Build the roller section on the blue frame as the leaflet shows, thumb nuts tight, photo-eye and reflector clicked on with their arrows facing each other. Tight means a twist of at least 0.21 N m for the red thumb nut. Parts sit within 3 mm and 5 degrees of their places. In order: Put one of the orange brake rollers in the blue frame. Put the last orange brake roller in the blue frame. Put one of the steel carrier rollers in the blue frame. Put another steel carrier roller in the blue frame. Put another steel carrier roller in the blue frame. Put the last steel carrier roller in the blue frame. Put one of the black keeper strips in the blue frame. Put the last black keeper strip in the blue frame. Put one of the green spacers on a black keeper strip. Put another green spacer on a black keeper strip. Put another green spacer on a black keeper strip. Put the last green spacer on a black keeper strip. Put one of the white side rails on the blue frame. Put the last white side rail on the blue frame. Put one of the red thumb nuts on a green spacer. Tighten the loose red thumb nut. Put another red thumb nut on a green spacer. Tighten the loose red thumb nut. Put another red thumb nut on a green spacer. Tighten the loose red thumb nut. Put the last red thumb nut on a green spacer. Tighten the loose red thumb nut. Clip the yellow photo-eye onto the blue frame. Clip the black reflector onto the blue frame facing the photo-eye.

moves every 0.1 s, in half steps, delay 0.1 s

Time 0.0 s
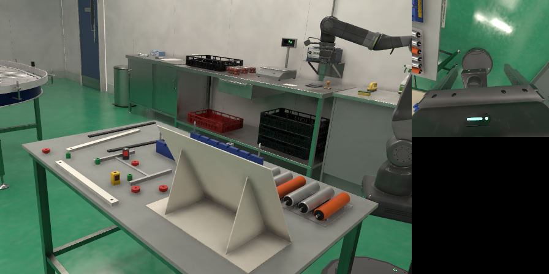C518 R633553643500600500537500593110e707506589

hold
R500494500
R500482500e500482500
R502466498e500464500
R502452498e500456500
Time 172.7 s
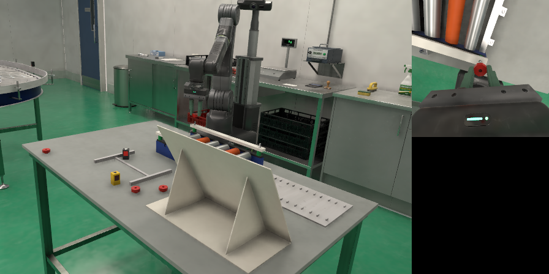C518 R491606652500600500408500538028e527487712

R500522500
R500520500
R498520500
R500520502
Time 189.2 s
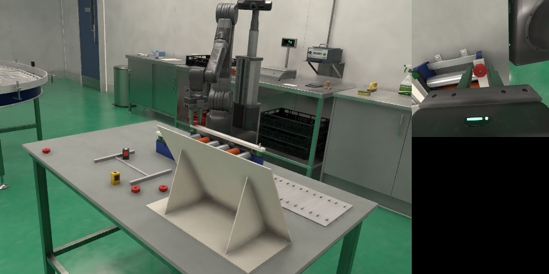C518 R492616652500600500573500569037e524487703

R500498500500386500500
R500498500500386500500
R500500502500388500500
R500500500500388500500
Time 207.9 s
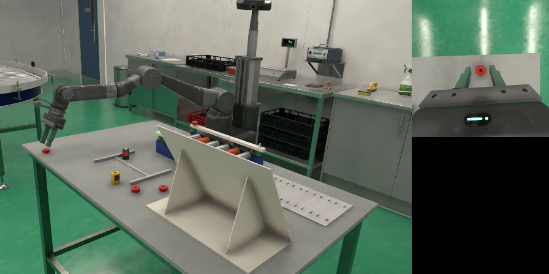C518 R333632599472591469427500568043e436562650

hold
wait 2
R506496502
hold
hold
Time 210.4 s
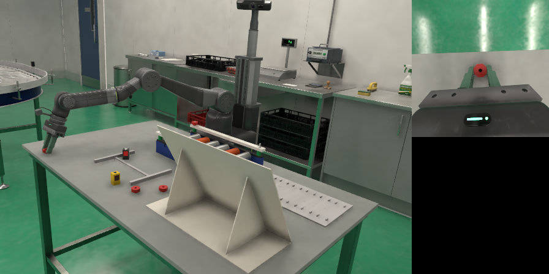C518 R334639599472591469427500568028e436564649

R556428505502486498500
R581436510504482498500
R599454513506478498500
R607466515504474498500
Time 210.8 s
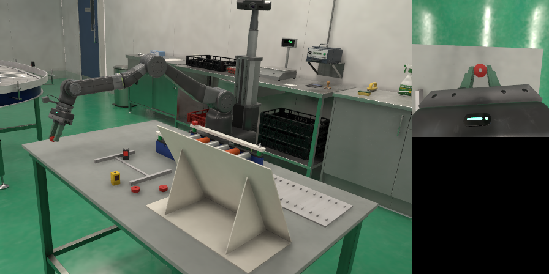C518 R345626600475591468421500561028e443545652

R609470515504472498500
R611472515504472498500
R611472513504472496500
R609474515502472496500
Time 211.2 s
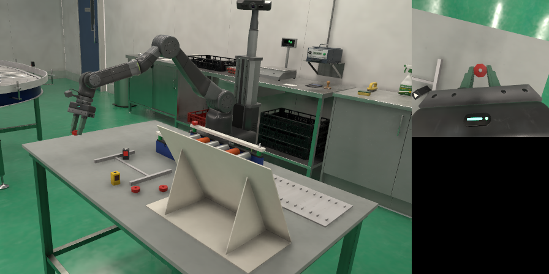C518 R368619604482592466410499544028e456525657

R609474515502472498500
R611472515500474498500
R609472515500474498500
R609472513500472498500
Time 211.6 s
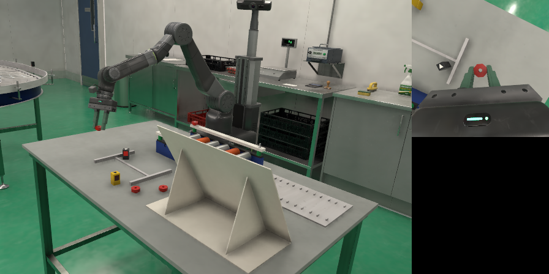C518 R392614607490593464403500525028e470511662

R609474513500472498500
R609474515498472498500
R609472515498472498500
R609472515498472498500
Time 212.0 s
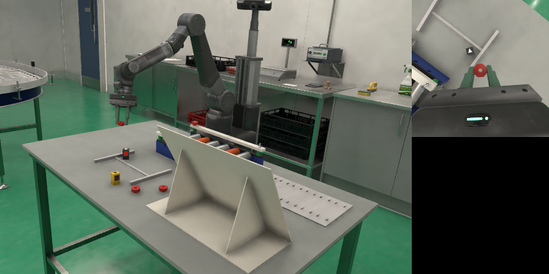C518 R415608610499593462400500505028e484501669

R609472513498472498500
R609472513496472500500
R605474515496474500500
R591484514496478498500
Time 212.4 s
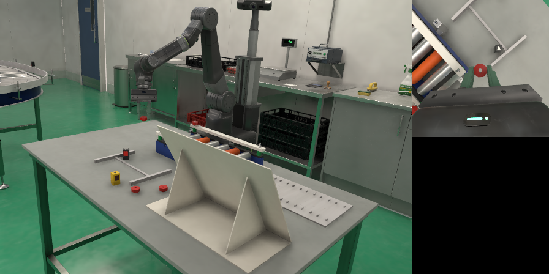C518 R439602613506592461401500484028e498493678

R570496509496482498500
R540510504498490498500
R516520503
R502516502500498500500
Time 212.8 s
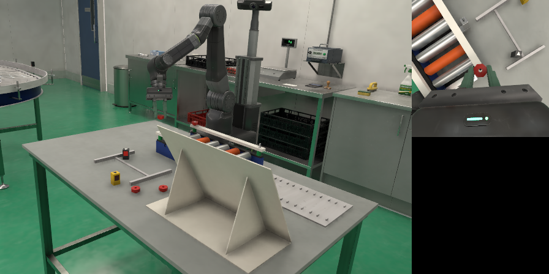C518 R454601615512591460404500471028e506490683

hold
hold
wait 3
R500500500
hold
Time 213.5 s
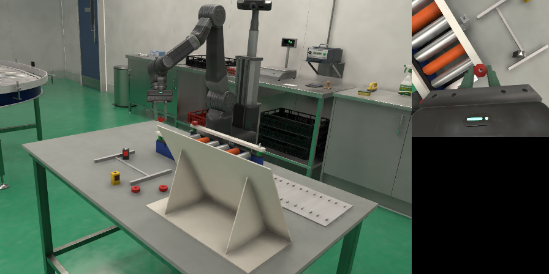C518 R454603616512591460404500471028e505491682

hold
R500500502
hold
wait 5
R500516502
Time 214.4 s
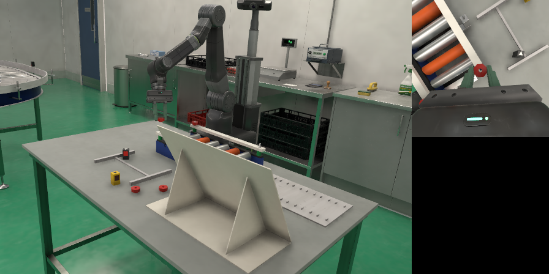C518 R454604616512591460404500471028e505491682

R500532502
R500534502
R500528502
R502522502
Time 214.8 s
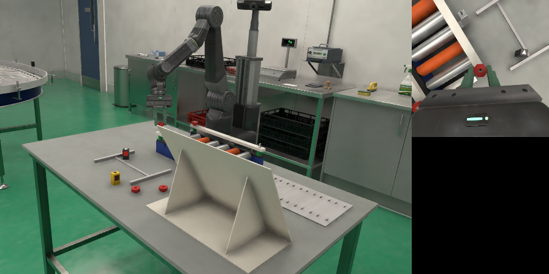C518 R454610616512591460404500470028e502492679

R502518502
R502518500
R500520500
R500512502
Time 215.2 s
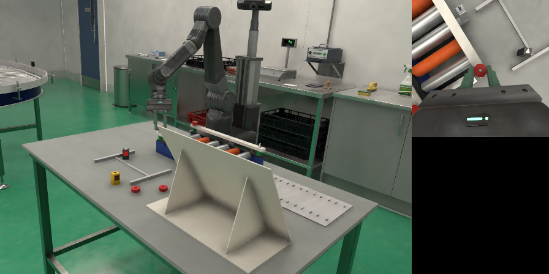C518 R454614616512591460404500471028e500493677

hold
hold
R500500502
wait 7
R500500502500500500515
R500500502500500500512
hold
hold
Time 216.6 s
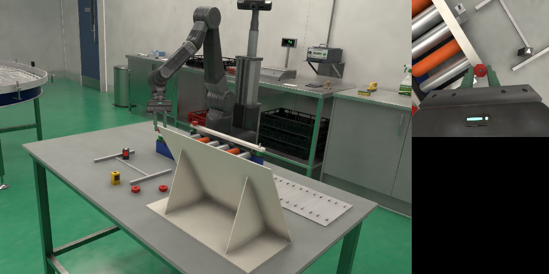C518 R454615616512591460404500471032e499493676

hold
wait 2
R502498500502494504500
R500498500504488508500
R500498502509482512500
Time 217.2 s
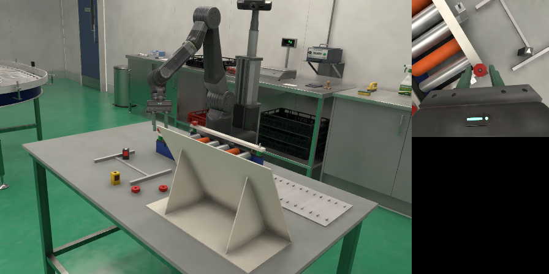C518 R454615616512591461405499469040e500493676

R500498502513476513500
R502498502513472513500
R502498502513472513500
R500498502513470513500
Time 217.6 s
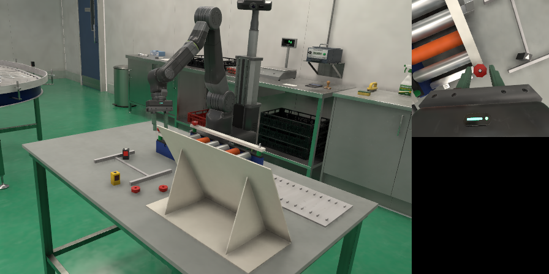C518 R454615616509595470412494453040e501494674

R500500502515470513500
R502500502515470511500
R502500500514470509500
R500502502514470509500
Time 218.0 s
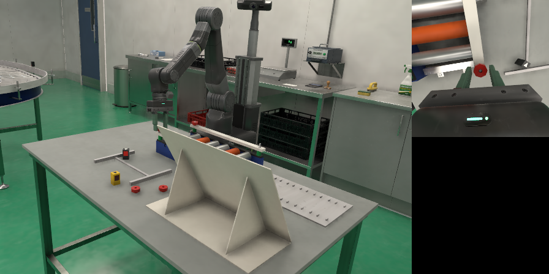C518 R454615616506598482426492433040e502494672

R500502502514470509500
R502502502514472507500
R502500502514474505500
R500500502510480504500
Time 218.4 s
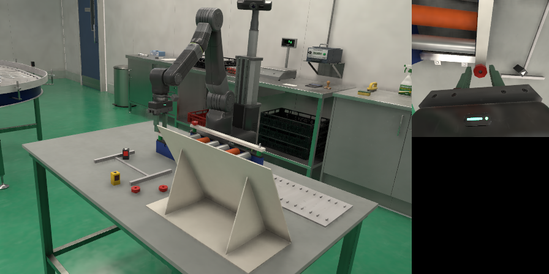C518 R454615616502600494443496418040e502495668

R500500502506486504500
hold
hold
R500498502500500500482
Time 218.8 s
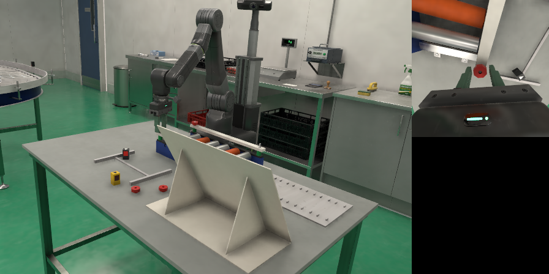C518 R454616616500600500453500412040e502496666

hold
hold
hold
hold
hold
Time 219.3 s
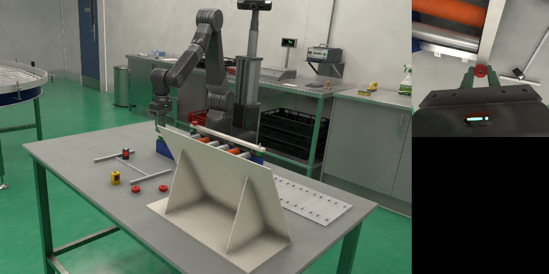C518 R454615616500600500453500412028e502496666

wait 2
R502500500500546500500
R502500500500592500500
R502500500500606500500
R500500500500608500500
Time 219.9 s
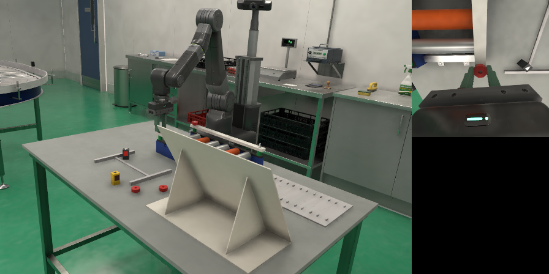C518 R454615616500600500426500432028e502496666

R500500500500608500500
R500500500500608500500
R500500500500608500500
R500500500500608500500
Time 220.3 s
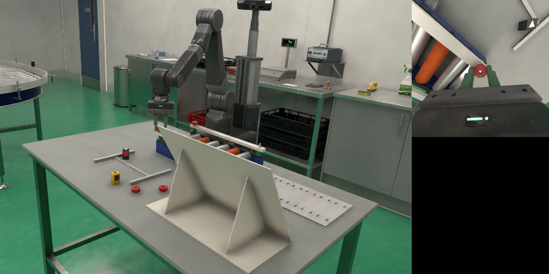C518 R454616616500600500400500507028e502496666

R500500500500608500500
R500500500500608500500
R500500500500608500500
R500500500500608500500
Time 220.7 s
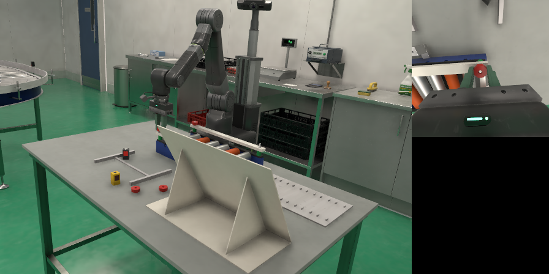C518 R454616616500600500437500578028e502496666

R500498500500608500500
R500498500500608500500
R500498500500608500500
R500498500500608500500
